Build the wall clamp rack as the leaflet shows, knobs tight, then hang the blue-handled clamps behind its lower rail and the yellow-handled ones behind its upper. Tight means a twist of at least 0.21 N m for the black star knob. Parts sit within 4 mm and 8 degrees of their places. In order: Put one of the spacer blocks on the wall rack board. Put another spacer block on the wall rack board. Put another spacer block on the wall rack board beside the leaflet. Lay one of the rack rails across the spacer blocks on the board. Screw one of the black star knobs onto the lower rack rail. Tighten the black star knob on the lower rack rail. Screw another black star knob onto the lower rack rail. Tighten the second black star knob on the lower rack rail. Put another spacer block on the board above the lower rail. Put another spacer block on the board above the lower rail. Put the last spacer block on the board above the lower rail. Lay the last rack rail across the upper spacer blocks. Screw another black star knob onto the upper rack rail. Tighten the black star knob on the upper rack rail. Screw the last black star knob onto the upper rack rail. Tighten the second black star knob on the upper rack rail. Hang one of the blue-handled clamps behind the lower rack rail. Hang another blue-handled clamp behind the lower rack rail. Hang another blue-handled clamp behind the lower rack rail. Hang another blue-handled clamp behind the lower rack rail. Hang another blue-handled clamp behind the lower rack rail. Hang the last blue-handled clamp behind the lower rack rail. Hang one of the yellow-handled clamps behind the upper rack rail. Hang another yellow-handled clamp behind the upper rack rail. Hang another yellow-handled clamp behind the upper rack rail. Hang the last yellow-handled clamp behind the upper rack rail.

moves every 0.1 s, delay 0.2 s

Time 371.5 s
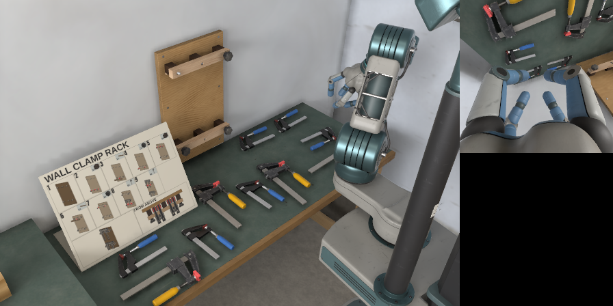C538 R600719604466589530414457528046t500468657i533500657m500532657r468500657e601631525

R542525508495489487500
R541526508495488487500
R540527508494488486500
R539528508494489486500
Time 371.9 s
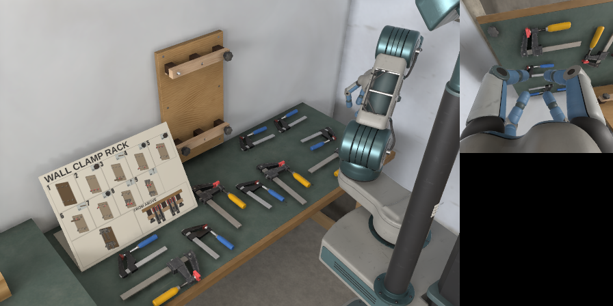C538 R618730607478596517404476515046t500468657i533500657m500532657r468500657e609637536

R538529507495489487500
R538531507495490489500
R537533507495491492500
R530538506496492494500
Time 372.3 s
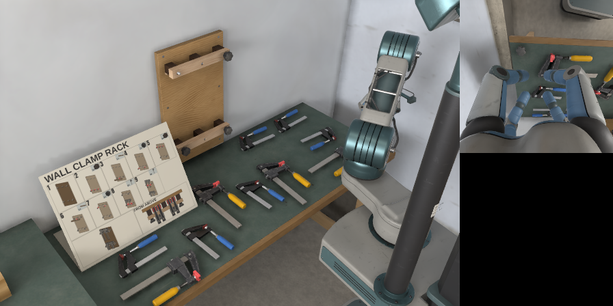C538 R636742609493600506400493500046t500468657i533500657m500532657r468500657e614646546

R520542504496493495500
R509537503498496496500
R502528502
R500515500
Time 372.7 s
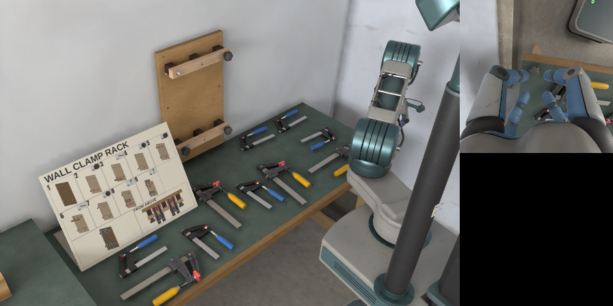C538 R645760611499600499401499490046t500468657i533500657m500532657r468500657e620657555

hold
hold
hold
R501504501
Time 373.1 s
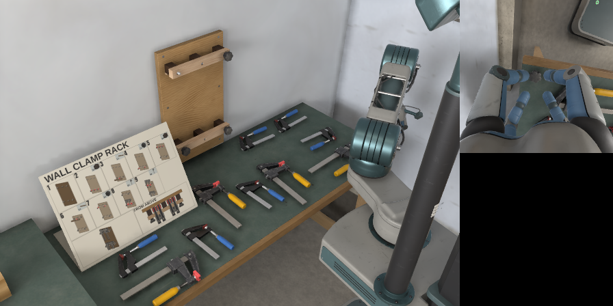C538 R645763611500600500401500490046t500468657i533500657m500532657r468500657e620658556

R502508501
R503513501
R502516500
R501517500
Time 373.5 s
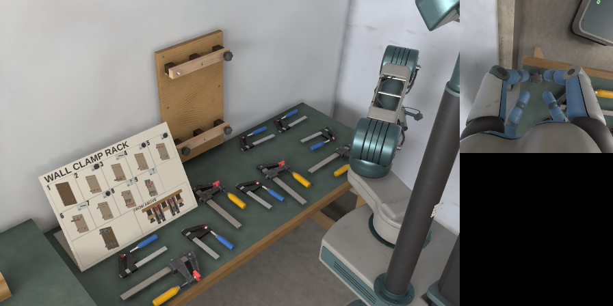C538 R646767611500600500401500490046t500468657i533500657m500532657r468500657e621660557

R500516500
R500514501
R500510501
R500505500
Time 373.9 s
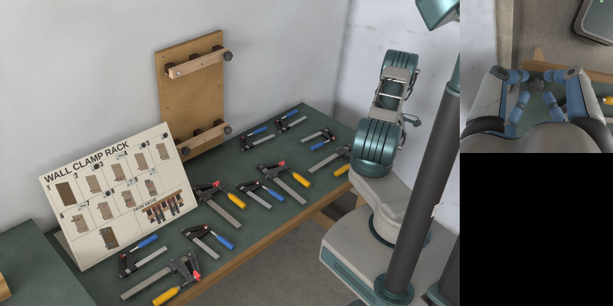C538 R646773611500600500400500490046t500468657i533500657m500532657r468500657e622664559

hold
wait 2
Rt500505500i495500500m500496500r504500500
hold
Rt500505500r504500500
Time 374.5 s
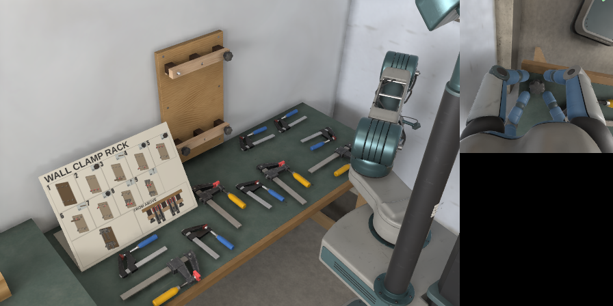C538 R646774611500600500400500490045t500468657i533500657m500532657r468500657e622665559

Rt500505500i495500500m500496500r504500500
Rt500505500i495500500r504500500
Rt500505500i495500500m500496500r504500500
Rt500505500i495500500m500496500r504500500
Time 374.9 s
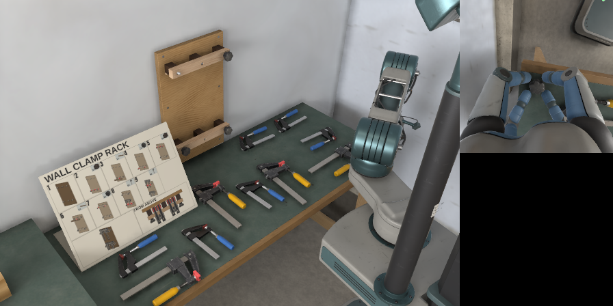C538 R646774611500600500400500490034t500475657i527500657m500528657r473500657e622665559

Rt500505500i495500500r504500500
Rt500505500i495500500m500496500r504500500
Rt500501500i499500500m500499500r501500500
Rt500505497i493500496m500492496r507500496
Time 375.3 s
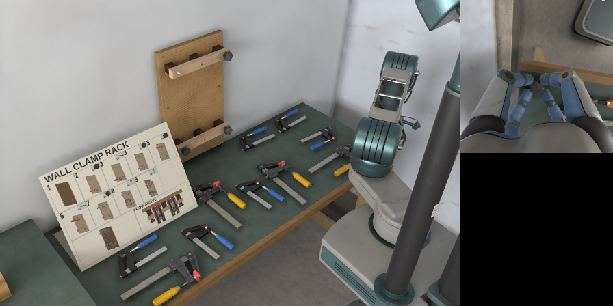C538 R646774611500600500400500490026t500480658i521500658m500525658r476500658e622665559

Rt500509495i486500493m500485493r514500493
Rt500512493i482500490m500482491r518500491
Ri483500491
Rt500511495
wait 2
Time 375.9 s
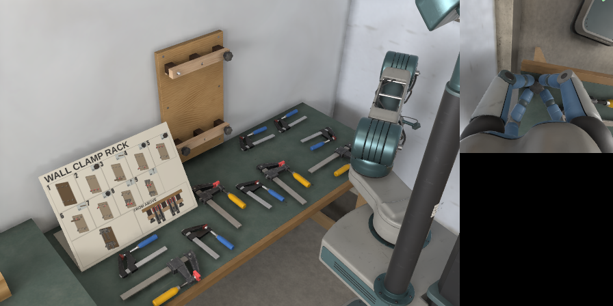C538 R646774611500600500400500490023t500481656i520500657m500523657r478500657e622665559

hold
hold
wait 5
R500489500
R500477500
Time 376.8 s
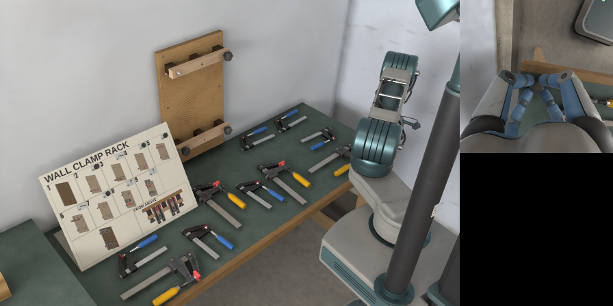C538 R646774611500600500400500490023t500481657i520500657m500523657r478500657e622665559

R498463499502498501500e494479487
R494455498504496503500
R483455495506493505500
R471461493509491506500
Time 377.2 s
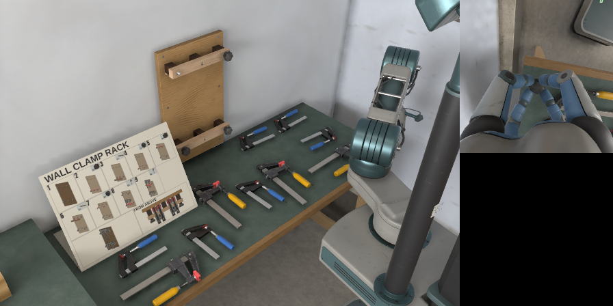C538 R645760611498600503401499487023t500481657i520500657m500523657r478500657e620656554

R461469492509490506500
R456473491508491506500
R455477491508492506500
R455479491508492506500
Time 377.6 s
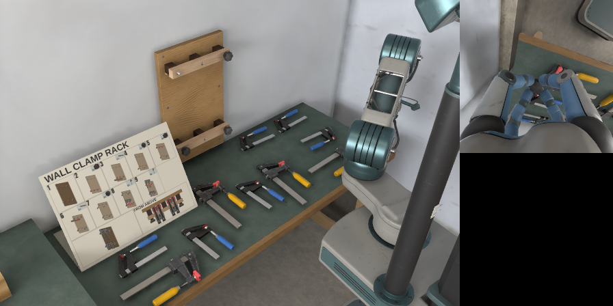C538 R627744608488598517404493472023t500481657i520500657m500523657r478500657e612643543

R455479491508491506500
R455478491508491506500
R456476490509492505500
R456475489510492504500
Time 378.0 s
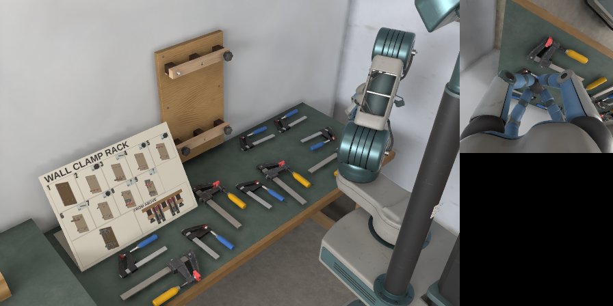C538 R610736605479594526409491461023t500481657i520500657m500523657r478500657e603635532

R456475488511492503500
R457476488512493503500
R456476488511493503500
R456477489511492503500
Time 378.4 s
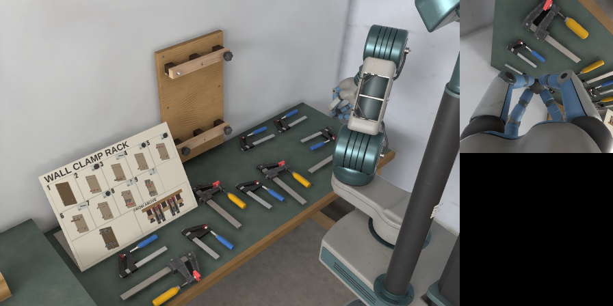C538 R591725601472588538414494450023t500481657i520500657m500523657r478500657e593629519

R456477489511492503500
R456477488511493503500
R455478487511493503500
R455479486512492503500
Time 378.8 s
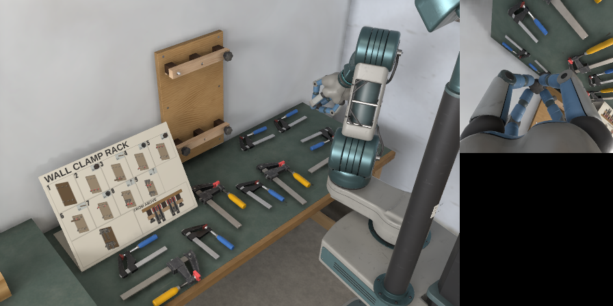C538 R572715596464579549420501440023t500481657i520500657m500523657r478500657e584625507

R456479486512492503500
R457479486511493503500
R456480486511493503500
R455480485512492503500
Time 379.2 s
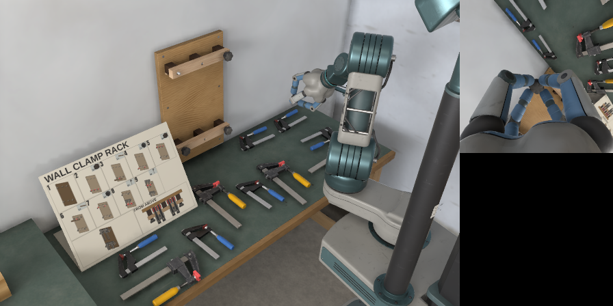C538 R552706591455569557427509432023t500481657i520500657m500523657r478500657e577623495

R455481483512493502500
R456482482513494502500t500510495i484501492m499482491r517501492
R456483481514494501500e487499475
R457484480515495501500
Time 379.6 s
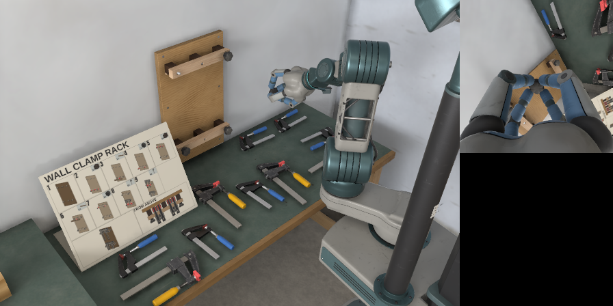C538 R530696583446554565434521428023t500481657i520500657m500523657r478500657e572623484

R456484477515496500500
R456484477515497500500
R456485477515497501500
R455486477515497501500
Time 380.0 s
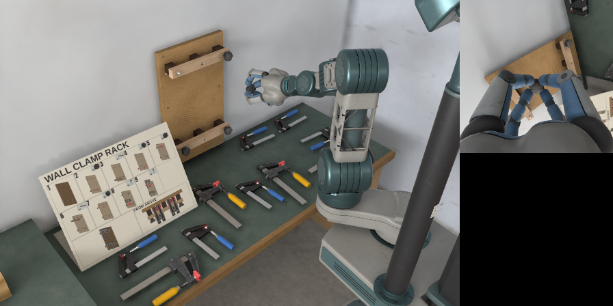C538 R514690576443541571438535430023t500481657i520500657m500523657r478500657e568622474

R456487479515496500500
R455486480516496500500
R454486482516496500500
R453486485517496501500i484501492m499483492r517501492
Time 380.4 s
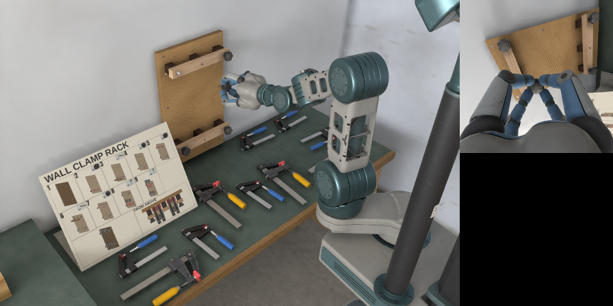C538 R494683567438525575442550436023t500481657i520500657m500523657r478500657e564623470

R452486494517498502500i484501492m499483492r517501492
R454488504515499503500i484501492m499483492r517501492e465515511
R464493511510499503500i484501492m499482491r517501491e471515514
R478498514506500502500i484501492m499482491r517501491
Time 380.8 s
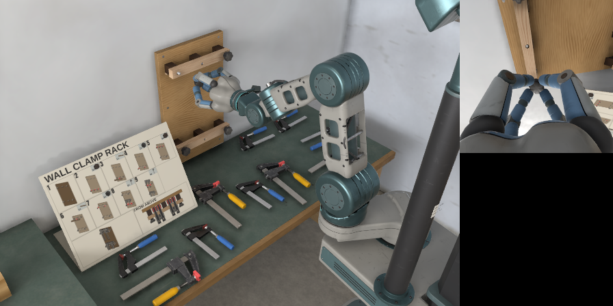C538 R473677564435506576444563447023t500481657i520500657m500523657r478500657e552627473

R491500512i484501492m499483492r517501492
R497500505i484501492m499483491r517501492
Ri484501492m499483491r517501492
Ri484501492m499483492r517501492
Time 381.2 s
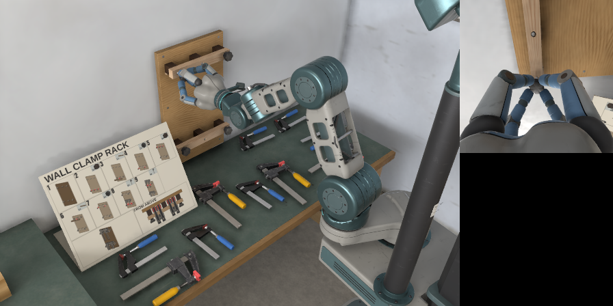C538 R467676568435500576442565450023t500481657i520500657m500523656r478500657e547630477

Ri484501492m499483492r517501492
Ri484501492m499483492r517501492
Ri484501492m499483492r517501492
Ri484501492m499483492r517501492
Ri484501492m499483492r517501492
R501500501i484501492m499483492r517501492
Ri484501492m499483492r517501492
Ri484501492m499483492r517501492
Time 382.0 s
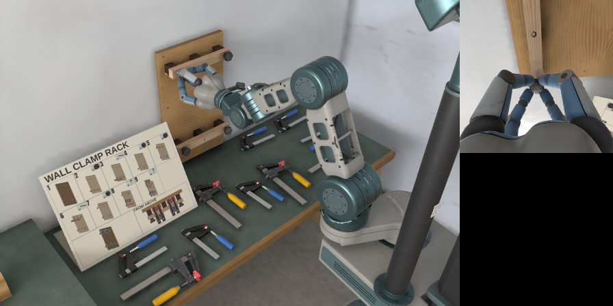C538 R468676568435500576442565450023t500481657i520500657m500523656r478500657e547630478

Ri484501492m499483492r517501492
Ri484501492m499483492r517501492
R500500501502500498500i484501492m498483492r517501492
R500501501507500493500i484501492m498483492r517501492
R499501502510500489500i484501492m498483492r517501492
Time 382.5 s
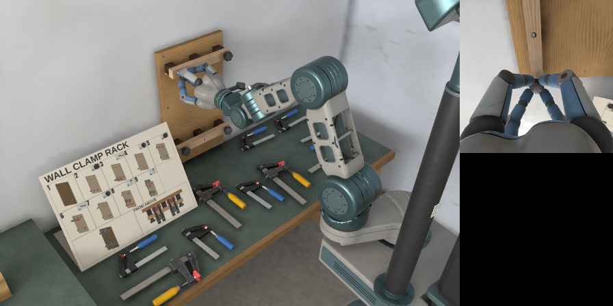C538 R468676569435500576444568452023t500481657i520500657m500523656r478500657e547630478

R499501502512500487500i484501492m498483492r517501492
R499500502512500486500i484501492m498483492r517501492
R499500502512500486500i484501492m498483492r517501492
R498499502511500488500i484501492m498483492r517501492
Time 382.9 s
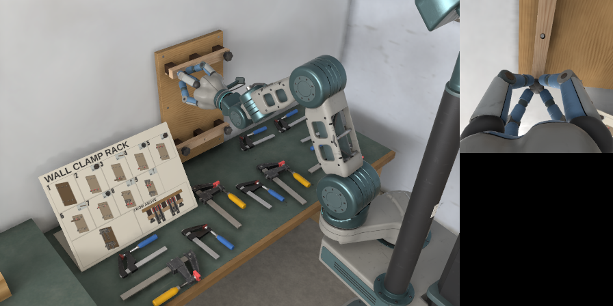C538 R467677569435500576457583463023t500481657i520500657m500523656r478500657e547630479

R498500502509500490500i484501492m498483492r517501492
R498500502505500494500i484501492m498483492r517501492
R499500503502500498500i484501492m498483492r517501492
R500500500500500501500i484501492m498483492r517501492
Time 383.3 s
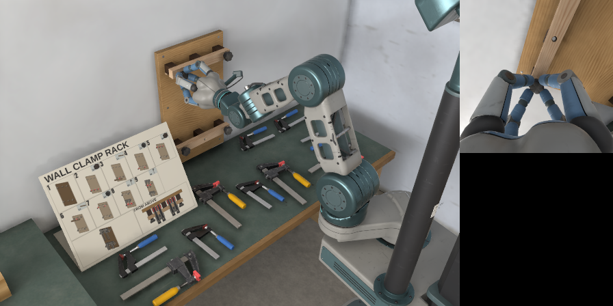C538 R467677570435500576471592475023t500481657i520500657m500523656r478500657e546630480

R501500500i484501492m498483492r517501492
R500500501500500500500i484501492m498483492r517501492
Ri484501492m498483492r517501492
Ri484501492m498483492r517501492
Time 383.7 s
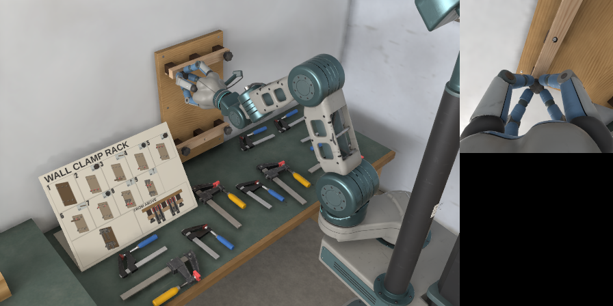C538 R467677570435500576470592475023t500481657i520500657m500523656r478500657e546630480

R500500500i484501492m498483492r517501492
Ri484501492m498483492r517501492
R500499500i484501492m498483492r517501492
R500499499i484501492m498483492r517501492
R499499499i484501492m498483492r517501492
R499499499i484501492m498483492r517501492
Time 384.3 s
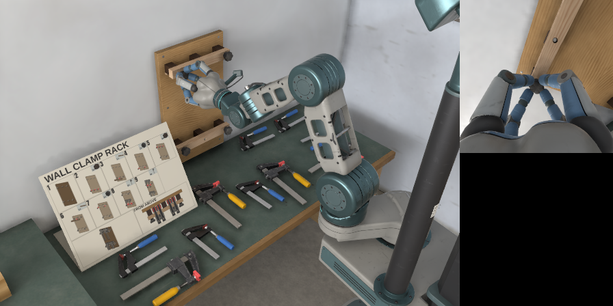C538 R467676570435500576470592475023t500481657i520500657m500523656r478500657e546630480

Ri484501492m498483492r517501492
Ri484501492m498483492r517501492
R500500500i484501492m498483492r517501492
Ri484501492m498483492r517501492
Ri484501492m498483492r517501492
Ri484501492m498483492r517501492
Ri484501492m498483492r517501492
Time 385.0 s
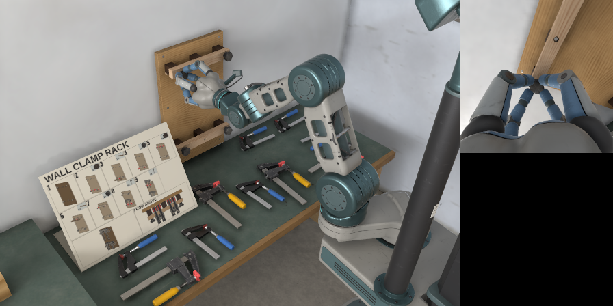C538 R466676570435500576470592475023t500481657i520500657m500523656r478500657e546630480

R500500499500500499500i484501492m498483492r517501492
Ri484501492m498483492r517501492
Ri484501492m498483492r517501492
Ri484501492m498483492r517501492
Ri484501492m498483492r517501492
R500500501i484501492m498483492r517501492
Ri484501492m498483492r517501492
R499500502i484501492m498483492r517501492
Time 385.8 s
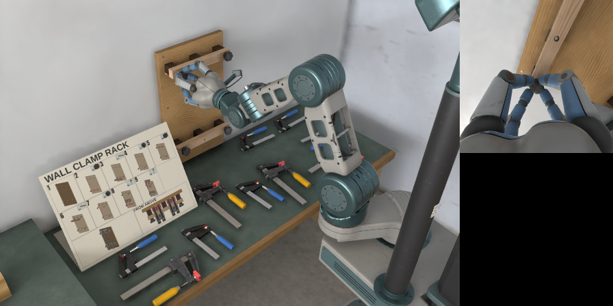C538 R466676570435500576471592475023t500481657i520500657m500523656r478500657e546630480

Ri484501492m498483492r517501492
R499500501i484501492m498483492r517501492
R499500501i484501492m498483492r517501492
R499499502i484501492m498483492r517501492
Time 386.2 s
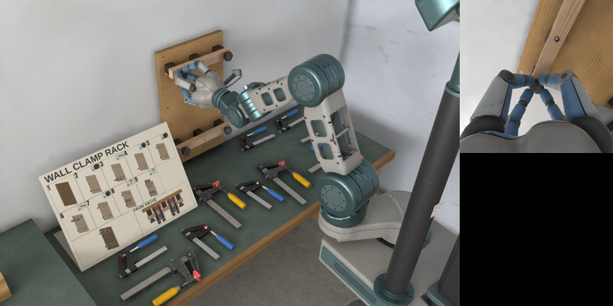C538 R466676570435500576471592475023t500481657i520500657m500523656r478500657e546630480

R499500502i484501492m498483492r517501492
R499500501i484501492m498483492r517501492
R499500501i484501492m498483492r517501492
R501500500i484501492m498482492r517501492
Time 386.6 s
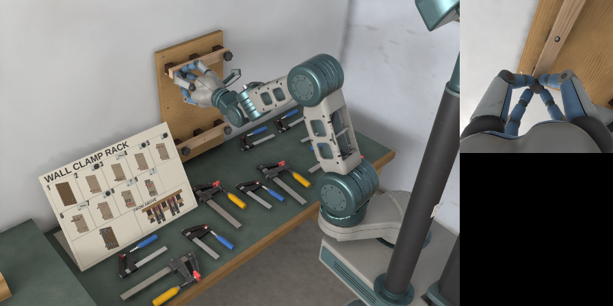C538 R465676571435500576471592475023t500481657i520500657m500523656r478500657e545630481

Ri484501492m498482492r517501492
Ri484501492m498482491r517501491
Ri484501492m498482491r517501491
Ri484502492m498482491r517501491
Ri484501492m498482491r517501491
R500499500498500502500i484501492m498482491r517501491
R500499500493500508500i484501492m498482491r517501491
R499500500486500516500i484501492m498482491r517501492
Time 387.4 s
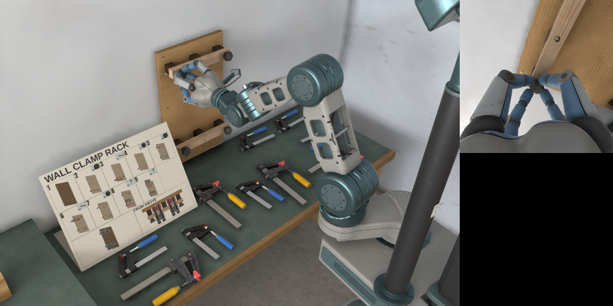C538 R465676571435501576470592474023t500481657i520500657m500523657r478500656e546630481

R499500500479500525500i484501492m498482491r517501492
R499499500473500532500i484501492m498482491r517501492
R498499500470500535500i484501492m498482491r517501492
R498499500469500535500i484501492m498482491r517501492
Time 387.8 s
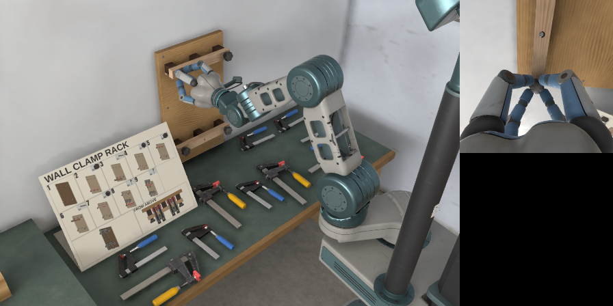C538 R465677571435500576443566451023t500481657i520500657m500523657r478500656e545631480

R499499500470500535500i484501492m498482491r517501492
R499498499470500535500i484501492m498482491r517501492
R498498500470500535500i484501492m498482491r517501492
R498498500470500535500i484501492m498483491r517501492
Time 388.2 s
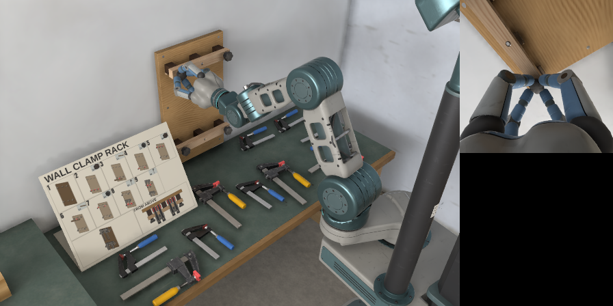C538 R465677571435500576424494435023t500481657i520500657m500523656r478500656e545631479

R499497499470500535500i484501492m498483492r517501492
R499497500470500535500i484501492m498483492r517501492
R499497500470500535500i484501492m498483492r517501492
R499497500470500535500i484501492m498483492r517501492
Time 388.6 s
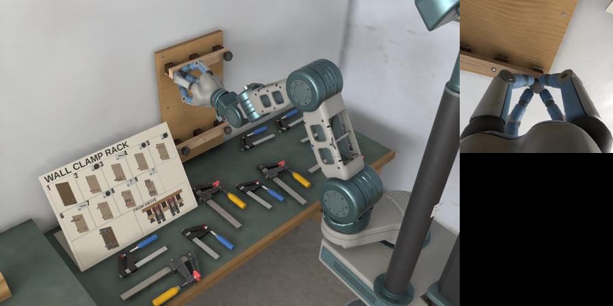C538 R465677571435501576440439449023t500481657i520500657m500522656r478500656e545632478

R499496500470500535500i484501492m498483492r517501492
R500496500470500536500i484501492m498483492r517501492
R500496500470500536500i484501492m498484492r517501492
R500496501470500535500i484501492m498484492r517501492
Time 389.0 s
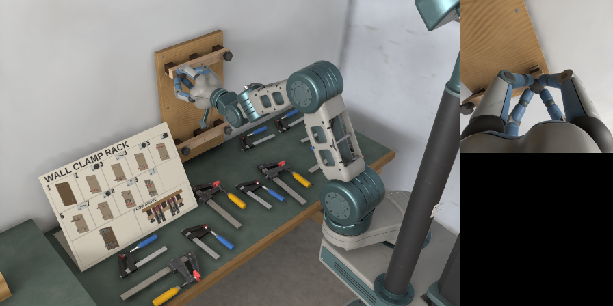C538 R465677570435501576483402486023t500480657i520500657m500522656r478500656e545633478

R500496501470500535500i484501492m498484492r517501492
R501497501470500535500i484501492m498484492r517501492
R501497501471500535500i484501492m498484492r517501492
R501497501470501535500i484501492m498484492r517501492
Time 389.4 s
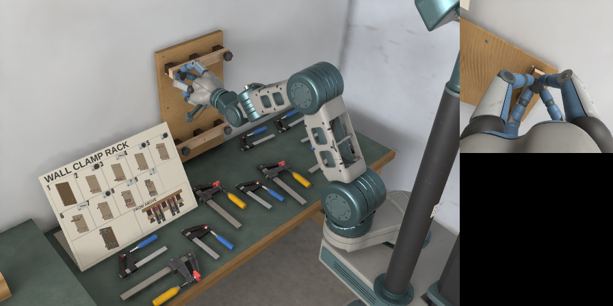C538 R464677570435501576539415535023t500480657i520500657m500522656r478500657e545633477

R501497501470501535500i484501492m498484492r517501492
R501497501470500535500i484501492m498484492
R501498502470500536500i485501492m498484492
R501498501470500536500i485501492m498484492
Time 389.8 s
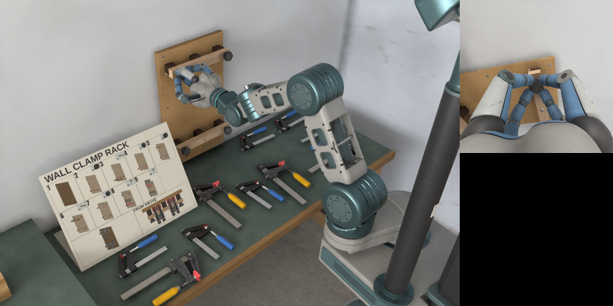C538 R464676570435501576569459560023t500480657i519500657m500522656r477500657e546633477

R501498501470501535500m498484492
R501499501470500535500m498484492
R501499501470500535500m497484492
R501499501471500533500m497483492
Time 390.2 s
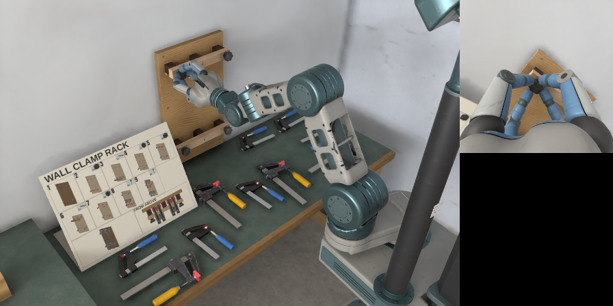C538 R465676571435500576573526563023t500481657i519500656m500523656r477500657e546634477

R501499501477501527500m497483492r518500491
R501500501484501519500m497483492
R501500501491500510500m497483492
Rm497483492
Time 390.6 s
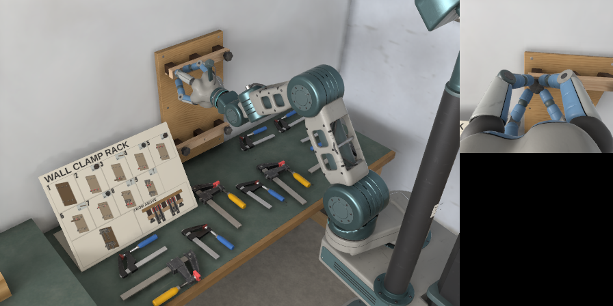C538 R465676571435500576553571545023t500481657i519500656m500523656r477500657e545634476

Rm497483492
Rm497483492
Rm497483492
Rm497483492
R501500500i485500493m497483492
R501500499m497483492
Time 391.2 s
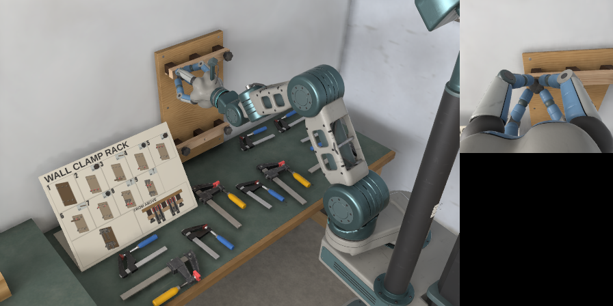C538 R465676571435500576551574544023t500481657i520500657m500523656r477500657e546634477

R502500499m497483492
Rm497483492
Rm497483492
Rm497483492
Rm497483492
Rm497483492
Rm497483492
Rt500507497i489500495m498488495r513500494
R501501499t500502499i497500498m499496498r504500498
R500501499502500498500t500499500i501500500m500501500r499500500
R500501499508500491500t500497500i503500500m500503500r497500500
R500501500516500482500t500494500i506500500m500505500r495500500
R500501500525500471500t500493500i507500500m500506500r494500500
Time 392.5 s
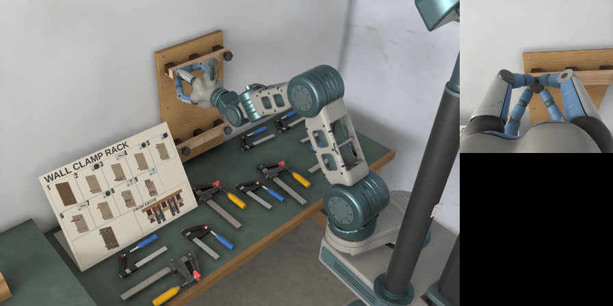C538 R465676571435500576553572545026t500479657i521500657m500524657r476500657e546634476

R500500500531500463500m500504500r497500500
R500500499534500460500i503500500m500500501
R500500499535500460500
R500500500535500460500
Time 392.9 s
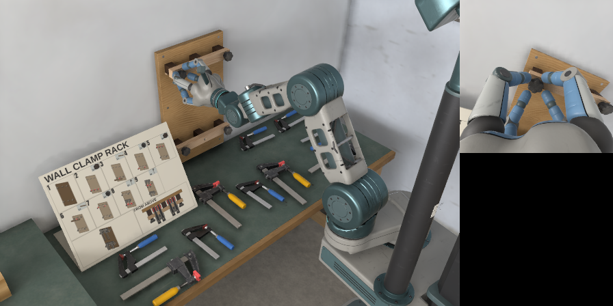C538 R465676570435500576575520563038t500472657i528500657m500530657r471500657e545633477

R500500500535500460500
R500499500535500460500e501500500
R500500500535500459500e501500500
R500500500535500459500e500499501
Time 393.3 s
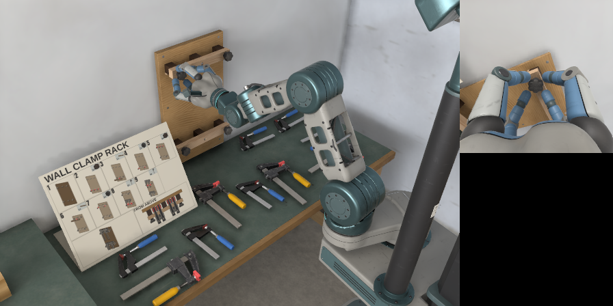C538 R465676570435500576564444554037t500472657i528500657m500528658r471500657e545633478

R500500501535500460500e500497502
R500500500535500460500e500497503
R500500500535500460500e500497502
R500499500535500460500e500497502
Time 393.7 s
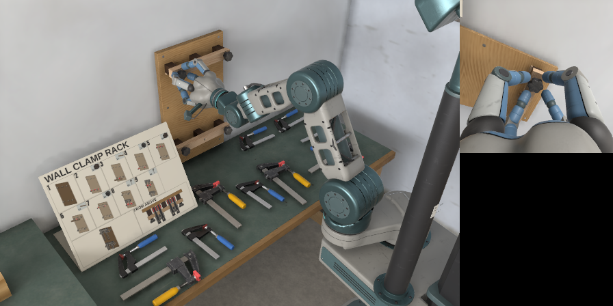C538 R465676570435500576507400505037t500472657i528500657m500528658r471500657e545632479

R500499500535500460500e500497502
R500500501535500459500
R500501501535500459500
R500500500535500460500
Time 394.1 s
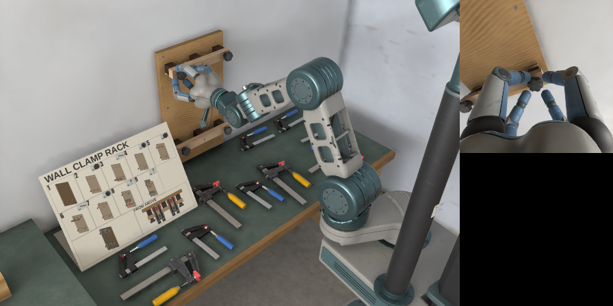C538 R465676570435500576457418463037t500472657i528500657m500528658r471500657e545631480

R500500500535500460500
R500500500535500460500
R501500500535500460500
R500499500535500460500
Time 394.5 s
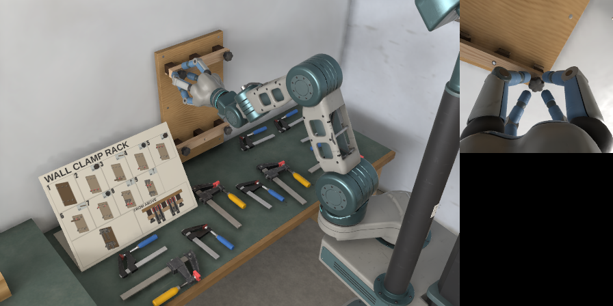C538 R465676570435500576425484436037t500472657i528500657m500528658r471500657e545630481

R500500500535500460500
R500500500535500460500
R500500501533500462500
R500499501527500469500e500500501
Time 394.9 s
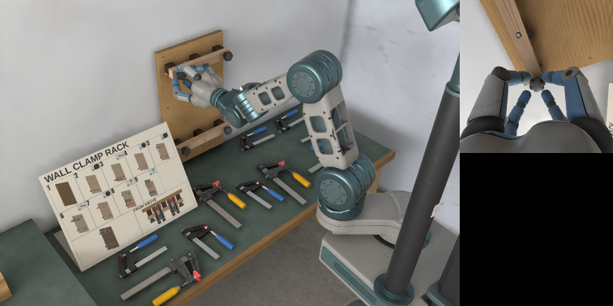C538 R465676570435500576439559447037t500472657i528500657m500528658r471500657e545628483

R501500500519500478500
R501500499510500489500
hold
hold
